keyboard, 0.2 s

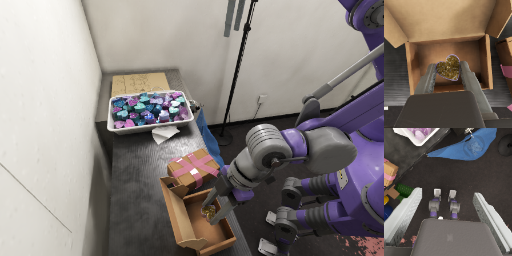R 145 180 689, 0 100 0, 50 0 87, 80. L 76 486 213, -35 93 -12, -34 0 94, 36. Camera 566, 4 68 74, 100 -6 0

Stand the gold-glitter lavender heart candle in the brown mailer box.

L> a9 f31 s4 x10
